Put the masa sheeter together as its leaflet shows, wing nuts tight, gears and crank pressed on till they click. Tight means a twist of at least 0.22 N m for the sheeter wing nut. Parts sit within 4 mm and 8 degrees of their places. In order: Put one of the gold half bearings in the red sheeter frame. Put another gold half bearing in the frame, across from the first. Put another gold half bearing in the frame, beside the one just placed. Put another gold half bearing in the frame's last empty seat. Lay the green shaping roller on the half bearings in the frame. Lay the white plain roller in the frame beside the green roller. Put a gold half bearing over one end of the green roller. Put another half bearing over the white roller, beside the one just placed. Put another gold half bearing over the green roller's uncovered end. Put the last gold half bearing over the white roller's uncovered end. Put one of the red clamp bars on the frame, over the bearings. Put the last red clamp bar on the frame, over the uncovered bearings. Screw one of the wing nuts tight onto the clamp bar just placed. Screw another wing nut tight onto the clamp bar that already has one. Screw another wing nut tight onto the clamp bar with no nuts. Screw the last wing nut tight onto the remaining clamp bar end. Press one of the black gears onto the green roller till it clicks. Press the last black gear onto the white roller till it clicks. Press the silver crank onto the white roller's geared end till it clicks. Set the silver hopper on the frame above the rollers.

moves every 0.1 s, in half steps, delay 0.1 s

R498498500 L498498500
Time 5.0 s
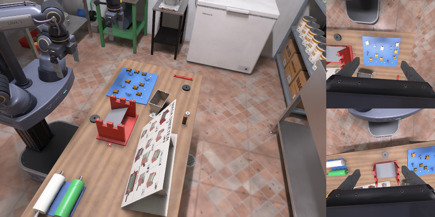C547 R415644435500600500528500596110e343589406 L453649519500600500529500596110e379591546

R503500495499500498500
R510502486498500493500
R521504474496500489500
R529506466495500485500
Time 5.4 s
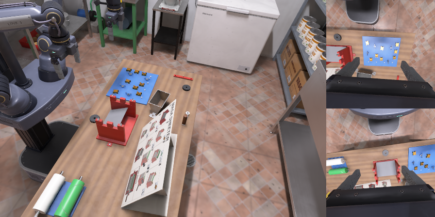C547 R418645432504600498528500596110e342589405 L453648519500600500529500596110e379591546

R539508458494500480500
R542508453493500478500
R545508449493500476500
R548508448493500476500
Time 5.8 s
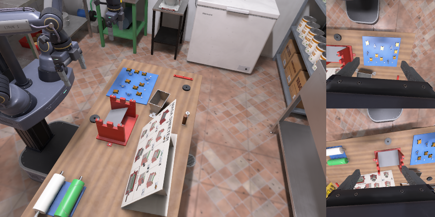C547 R428647422520598494528500596110e341589404 L453648519500600500529500596110e379591546

R548508448492500475500
R547506450492500475500
R547506450493500476500
R545506449493500476500
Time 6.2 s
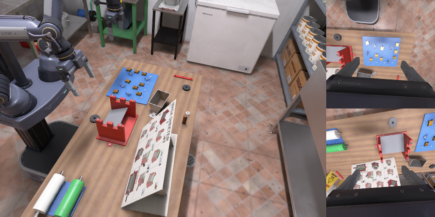C547 R439649411537592489528500596110e340589402 L453648519500600500529500596110e379591546

R541506456493500478500
R534504463494500482500
R525502471495500486500
R517500479496500489500
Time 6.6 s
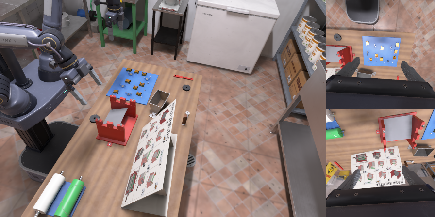C547 R447650403548586486528500596110e341590402 L453648519500600500529500596110e379591546

R509500488
hold
hold
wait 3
R496498501
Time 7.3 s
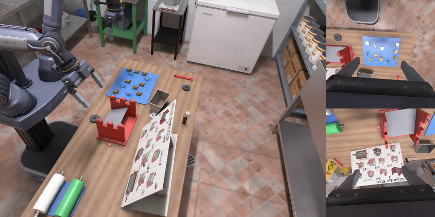C547 R448650401551585485528500596110e341590401 L453648519500600500529500596110e379591546

hold
hold
hold
R495500495500496500465 L500504498500500500460
R493504486498492501500 L503512497500500500460
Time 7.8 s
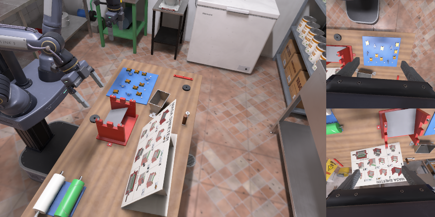C547 R448650401551585485528500596110e341590401 L453648519500600500529500596110e379591545

R493508478497486505500 L505520495500500500460
R490510473496480507500 L510526494
R489512469496478507500 L512530493500500500460
R488514466496476507500 L512532493500498498460
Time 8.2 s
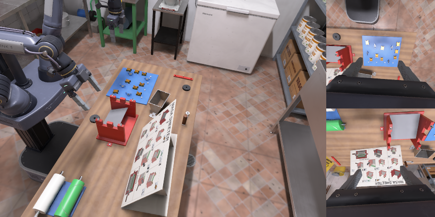C547 R447652396549587489516504599087e340590399 L455653518499600500529500596079e382592545

R486514464496474509500 L512532493500498498467
R486514464494476509500 L512532493
R487514462494474509500 L514534493
R486514464496474509500 L514532491
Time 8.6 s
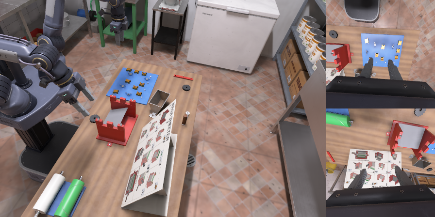C547 R444656388545589494497508600075e341591397 L458661516500600500528500596038e386593543

R486514464496476509500 L513532491
R486514464494476509500 L512532493
R486514464494474509500 L512534493
R484514463496474509500 L513532491
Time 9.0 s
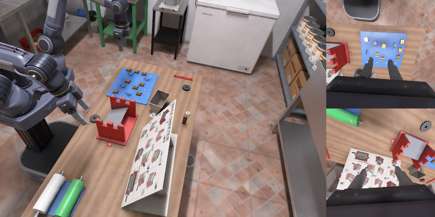C547 R442659380539592499477511597075e343592395 L462668515500600500528500596038e390594542

R485514461496474509500 L514534491500498500500
R484514463494474509500 L514532493
R484514463494476509500 L514532493
R484514463494476507500 L514532493
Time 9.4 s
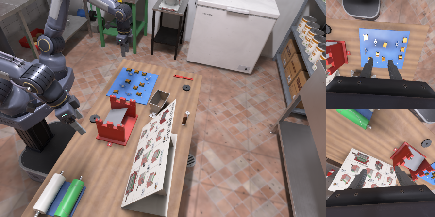C547 R439662372533595503458512590075e346594393 L465676513500600501527500596038e395595540

R485514461496474509500 L514534493
R487512462496474509500 L512532493
R486514464494476509500 L512532493
R486514464494476509500 L512532493
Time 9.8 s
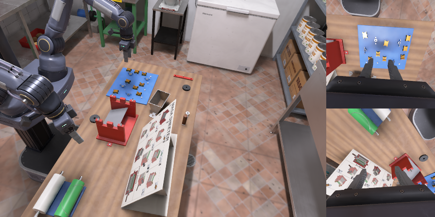C547 R436666363526597505441511580075e350596390 L468683511500600501527500596038e401598538

R484514463494474509500 L514532493
R485512461496474509500 L514534493500498500500
R485514461496476509500 L514532493
R485514461494476509500 L514532493
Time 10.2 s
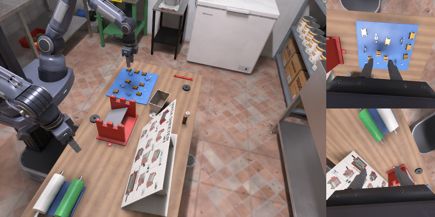C547 R434669355518598506426510567075e354599386 L472691509500600501526500596038e406600536

R486514464494474509500 L514534493
R487512462494474507500 L512534493
R487514462496474509500 L513534491
R485514461496476509500 L514532491
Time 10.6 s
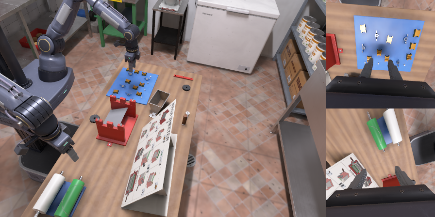C547 R431672347511599504414507551075e358602383 L475698507500600501526500597038e411604533

R486514464494476509500 L514532493499498498500
R484514463494476509500 L512532493
R487510468494478507500 L510528494
R490510473497482505500 L510524494
